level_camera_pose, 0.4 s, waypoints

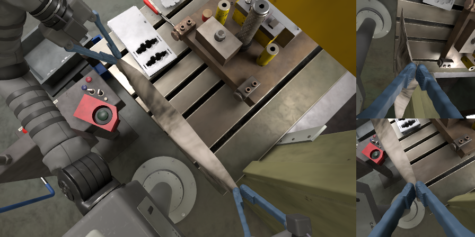R 146 496 -80, -24 80 55, 93 3 36, 1. L -166 494 259, 41 91 -9, 69 -24 69, 1. Camera 947, 0 98 19, 100 0 0
R537624230476580555593503536001 L458624315541591491569476569001

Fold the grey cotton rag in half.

R537624230476580555593503536004 L458624315541591491569476569002
